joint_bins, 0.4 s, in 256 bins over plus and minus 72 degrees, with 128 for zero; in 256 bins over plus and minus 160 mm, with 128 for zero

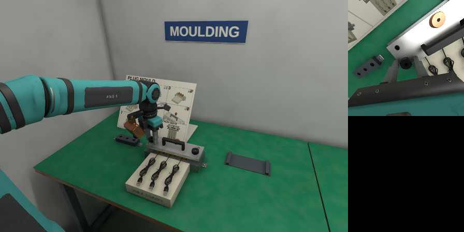R joints 29 -13 120 0 72 -168, 454 -216 885, 1 0 -100, -65 -76 0, 40. Base. Camera -230 -384 1382, 87 9 -48, 8 -100 -3

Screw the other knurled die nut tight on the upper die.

128 128 128 128 128 128 0 128 128 128
